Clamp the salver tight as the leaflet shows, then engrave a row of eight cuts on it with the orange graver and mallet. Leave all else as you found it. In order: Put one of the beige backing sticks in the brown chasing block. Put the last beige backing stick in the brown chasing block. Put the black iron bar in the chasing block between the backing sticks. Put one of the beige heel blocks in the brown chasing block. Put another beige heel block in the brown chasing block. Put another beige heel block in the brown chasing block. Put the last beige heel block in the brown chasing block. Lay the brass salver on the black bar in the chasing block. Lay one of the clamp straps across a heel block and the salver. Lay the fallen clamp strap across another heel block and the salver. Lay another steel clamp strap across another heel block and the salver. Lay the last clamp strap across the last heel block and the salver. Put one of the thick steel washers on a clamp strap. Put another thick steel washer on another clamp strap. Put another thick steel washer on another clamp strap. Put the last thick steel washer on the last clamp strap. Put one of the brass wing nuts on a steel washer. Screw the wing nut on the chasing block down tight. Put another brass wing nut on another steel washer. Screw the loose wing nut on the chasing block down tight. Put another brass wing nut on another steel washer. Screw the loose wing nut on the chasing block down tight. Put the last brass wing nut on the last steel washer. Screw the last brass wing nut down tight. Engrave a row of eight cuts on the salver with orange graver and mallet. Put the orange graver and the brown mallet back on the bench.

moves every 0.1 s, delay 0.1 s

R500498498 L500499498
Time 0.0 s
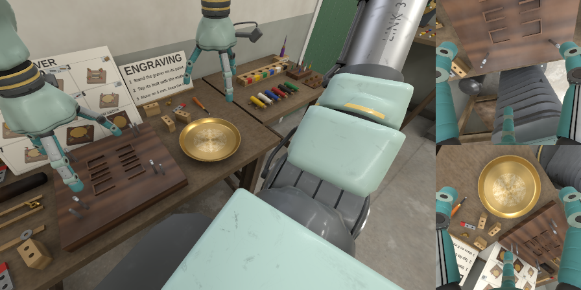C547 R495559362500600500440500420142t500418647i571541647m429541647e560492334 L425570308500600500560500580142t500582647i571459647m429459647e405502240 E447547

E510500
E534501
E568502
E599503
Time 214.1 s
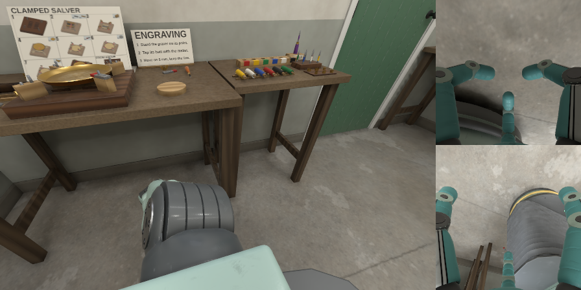C537 R612571196500600500402500481142t500418647i571540647m429541647e590526131 L477741327500600500539500592042t500529633i525486633m475485632e449618335 E575537

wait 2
L503508503
L506518507500501500500
L510528511500502500500
L512532513
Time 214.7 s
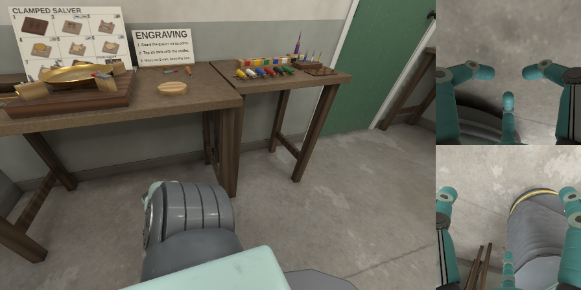C537 R612571196500600500402500481142t500418647i571540647m429541647e590526131 L478746329500600500539500592042t500529633i525486633m475485632e453622333 E575537

L512532513500502500500
L511528512
L507518508501501500500
L504509505
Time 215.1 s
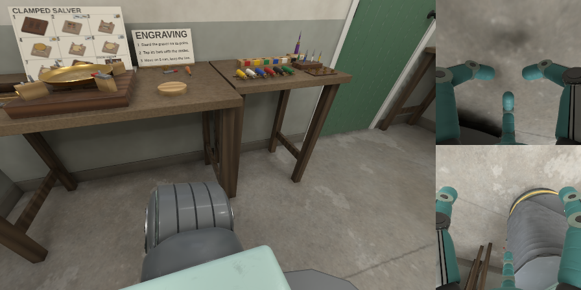C537 R612571196500600500402500481142t500418647i571540647m429541647e590526131 L482756333500600499541501591042t500529633i525486633m475485632e463629329 E575537

hold
hold
hold
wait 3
L501499499
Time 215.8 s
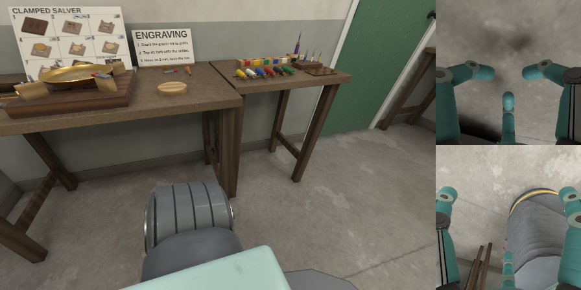C537 R612571196500600500402500481142t500418647i571540647m429541647e590526131 L482756333500600500541500591042t500529633i525486633m475485632e464630329 E575537

hold
hold
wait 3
Le494502493
Le490504488
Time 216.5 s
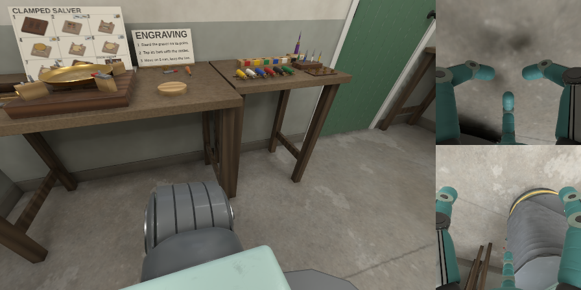C537 R612571196500600500402500481142t500418647i571540647m429541647e590526131 L482756333500600500541500591042t500529633i525486633m475485632e464630328 E575537

Le487505484
Le488506483
L500499500e489506482
Le490507482
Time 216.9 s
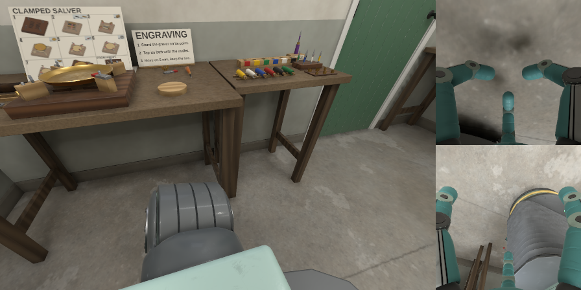C537 R612571196500600500402500481142t500418647i571540647m429541647e590526131 L483757333500600500541500591042t500529633i525486633m475485632e460632323 E575537

Le491507481
Le492507480
Le493508479
Le495508478
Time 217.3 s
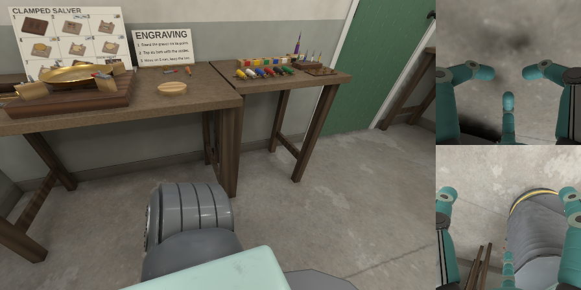C537 R612571196500600500402500481142t500418647i571540647m429541647e590526131 L483756333500600500541500591042t500529633i525486633m475485632e457634317 E575537

Le496508477
Le498508477
Le500508477
L499499500
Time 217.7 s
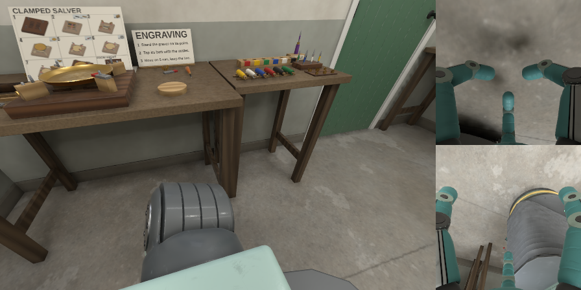C537 R612571196500600500402500481142t500418647i571540647m429541647e590526131 L483756333500600500541500591042t500529633i525486633m475485632e456637309 E575537

hold
hold
hold
hold
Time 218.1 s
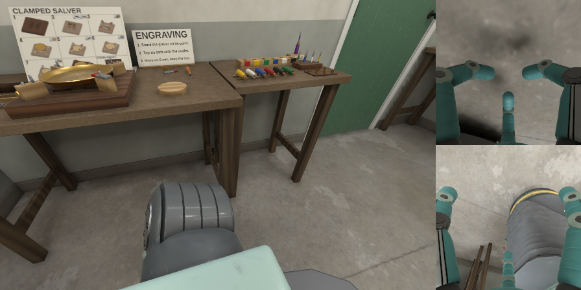C537 R612571196500600500402500481142t500418647i571540647m429541647e590526131 L482756333500600500541500591042t500529633i525486633m475485632e456638307 E575537

B500503500
B498511500
B496522500
B494534500
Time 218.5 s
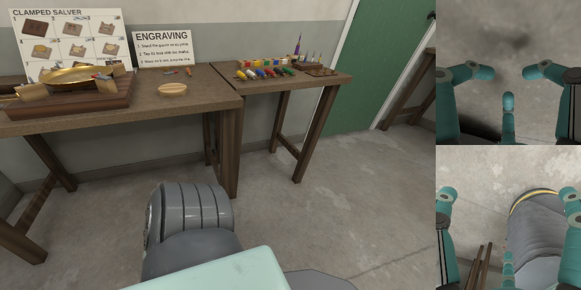C537 R612571196500600500402500481142t500418647i571540647m429541647e590527132 L482756334500600501541500591042t500529633i525486633m475485632e456638308 E574537

B493545500
B491553500
B490559500
B490563500
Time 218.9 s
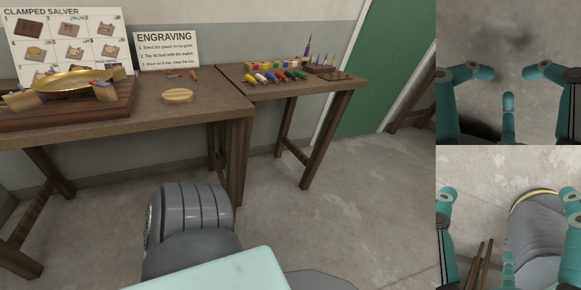C537 R612571196500600500402500481142t500418647i571540647m429541647e590526132 L482756334500600500541500591042t500529633i525486633m475485632e456638308 E574537

B489565501
B489564501
B490561500
B491555500
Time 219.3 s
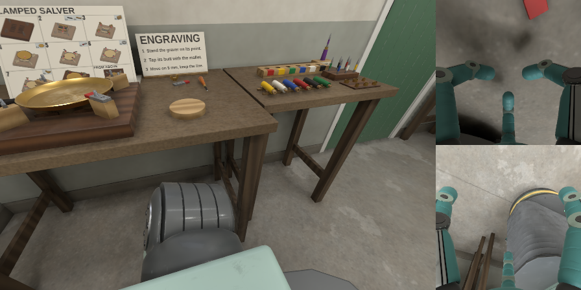C537 R612571196500600500402500481142t500418647i571540647m429541647e591526131 L483757333500600500541500591042t500529633i525486633m475485632e457638307 E575537

B492547500
B494538500
B496527500
B497515500
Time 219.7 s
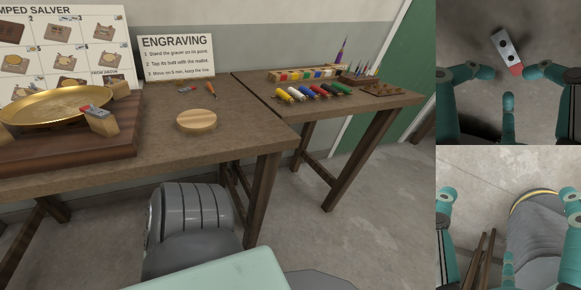C537 R612571196500600499402500481142t500418647i571540647m429541647e591526130 L483757332500600500541500591042t500529633i525486633m475485632e457638307 E575537

hold
hold
hold
hold
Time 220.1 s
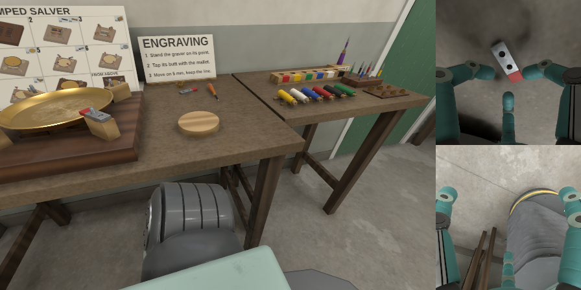C537 R612571196500600500402500481142t500418647i571540647m429541647e590527131 L482756334500600500541500591042t500529633i525486633m475485632e456638308 E575537

hold
hold
hold
L494503502500502500500
L489507504500503500500
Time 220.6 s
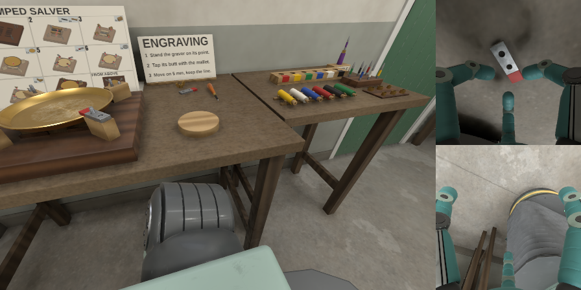C537 R612571196500600500402500481142t500418647i571540647m429541647e590526131 L483756333500600500541500591042t500529633i525486633m475485632e457638307 E575537

L488512504500504500500
L491515503
L496515502
L498513501
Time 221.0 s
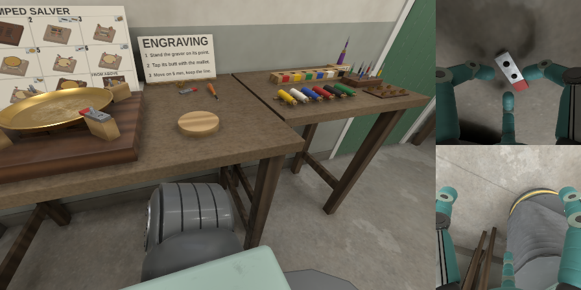C537 R612571196500600500402500481142t500418647i571540647m429541647e590526131 L479761334500600500544500590042t500529633i525486633m475485632e463639308 E575537

L499508500
hold
hold
L500500500
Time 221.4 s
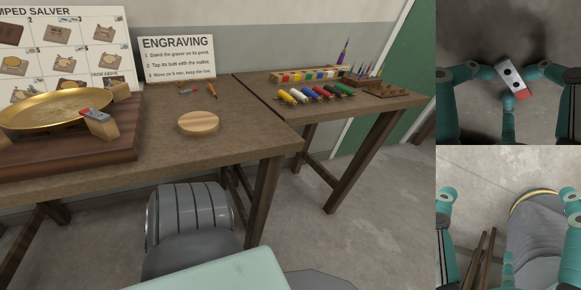C537 R612571196500600500402500481142t500418647i571540647m429541647e590526131 L479764334500600500545500590042t500529633i525486633m475485632e467640309 E575537

hold
hold
hold
Lt500494500i496502500m504502500
hold
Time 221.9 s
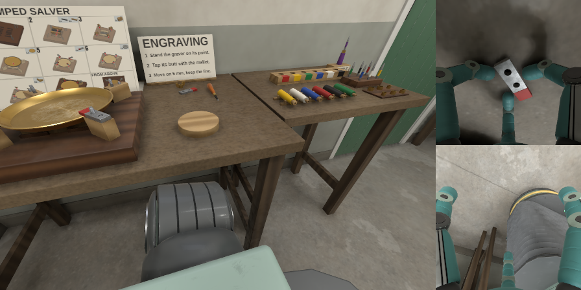C537 R612571196500600500402500481142t500418647i571540647m429541647e590526131 L479764335500600500545500590041t500529632i525486632m475485632e468640309 E575537

Li496502500m504502500
Lt500502500i496502500m504502500
Li496502500m504502500
Li496503500m504503500
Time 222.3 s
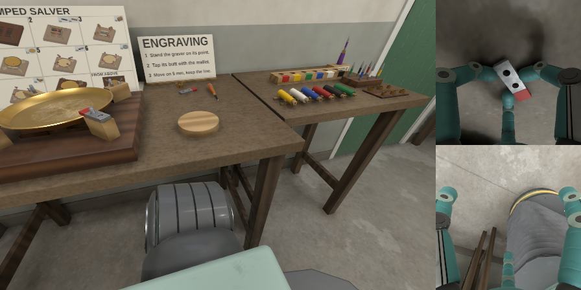C537 R612571196500600500402500481142t500418647i571540647m429541647e590526131 L479764335500600500545500590032t500525632i521488632m480488632e468640309 E575537

Li496503500m504503500
Li496503500m504503500
Li496502500m504503500
Li496502500m504503500
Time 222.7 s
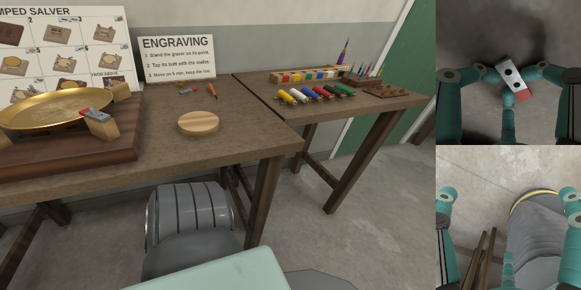C537 R612571196500600500402500481142t500418647i571540647m429541647e590526131 L479764334500600500545500590027t500527632i516491633m484490632e468640309 E575537

Li501500500m504503500
Lm504503500
Lm504503500
Lm504503500
